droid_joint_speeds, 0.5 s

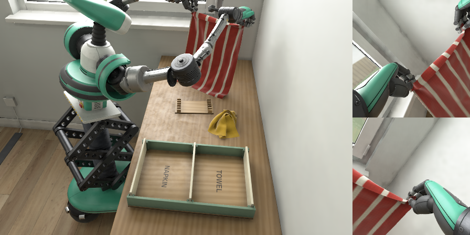R joints 134 53 -100 78 93 -44 13, 704 -263 392, 48 14 -87, 84 24 50, 0, tips 16 53 119, 24 58 126, 3 52 124, -12 51 122, -27 53 110. L joints 121 25 -75 94 51 -85 64, 609 7 393, 45 -2 -89, -89 4 -45, 0, tips 12 -53 119, 24 -54 125, 3 -60 126, -13 -52 122, -28 -53 109. Torso joints 181. Base. Camera -324 -1186 975, 43 62 -66, 82 -57 0

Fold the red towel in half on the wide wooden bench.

[-0.01, -0.08, 0.03, -0.11, 0.04, -0.03, -0.05, 1.00, 0.000, 0.000, 0.000, 0.000, 0.000, 0.000, 0.000, 0.000, 0.000, 0.000, 0.000, 0.000, 0.000, 0.000, 0.000, 0.02, -0.03, 0.03, -0.11, 0.03, 0.01, -0.08, 1.00, 0.000, 0.000, 0.000, 0.000, 0.000, 0.000, 0.000, 0.000, 0.000, 0.000, 0.000, 0.000, 0.000, 0.000, 0.000, 0.000, 0.000, 0.000, 0.000]
